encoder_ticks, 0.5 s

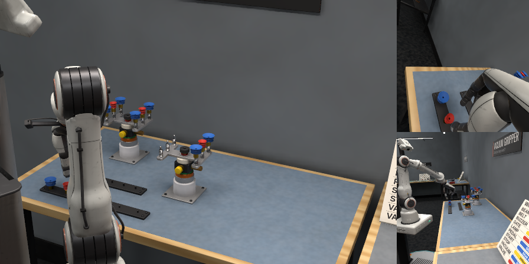R joints -67 -5 124 -9 28 -5, 248 485 104, 0 -1 -100, 41 91 -1, 24, tips 21 35 177, 21 99 178, 9 61 106, -14 57 94, -30 56 85. Torso joints 405. Camera -455 -955 917, 60 69 -41, 76 -65 1
1288,1992,3457,1948,2370,1988,24,21,35,177,21,99,178,9,61,106,-14,57,94,-30,56,85,405

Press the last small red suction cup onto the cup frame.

1291,2028,3495,1979,2278,2006,23,22,35,177,21,98,178,9,62,106,-14,57,94,-30,56,85,405
